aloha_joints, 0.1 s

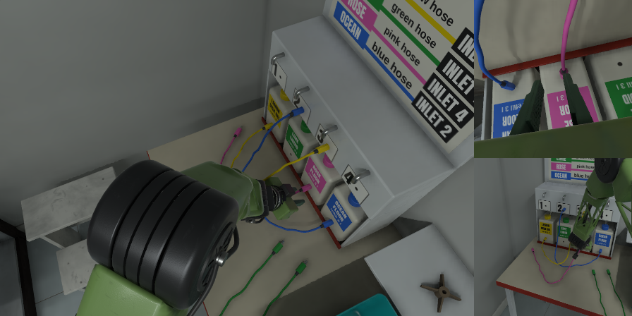R joints 4 51 106 58 -28 -28, 978 -164 82, 54 -45 -71, 64 77 0, 33. Torso joints 705. Base. Camera 558 -154 1015, 44 19 -88, 39 -92 -1
[0.072, 0.896, 1.848, 1.015, -0.497, -0.486, 0.31, 0.705, 0.000, 0.000, 0.000]

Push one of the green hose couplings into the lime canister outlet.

[0.084, 0.852, 1.980, 0.742, -0.523, -0.297, 0.31, 0.705, 0.000, 0.000, 0.000]
